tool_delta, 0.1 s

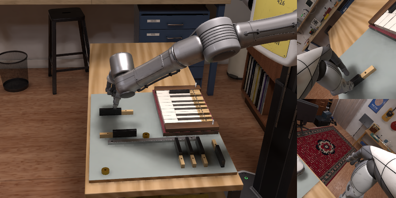R -98 307 1445, 0 100 0, -93 0 -37, 104, tips 9 -10 133, 25 112 135, 7 113 135, -11 113 131. L -101 744 1231, -18 98 -1, 11 1 -99, 8, tips 16 -33 135, 17 -68 135, 7 -47 80, -11 -43 72. Camera 810, 2 51 86, 100 -3 0

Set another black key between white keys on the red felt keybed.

R500500500500500500500 L501498510499501500499t500500500i500500500m500500500r500500499
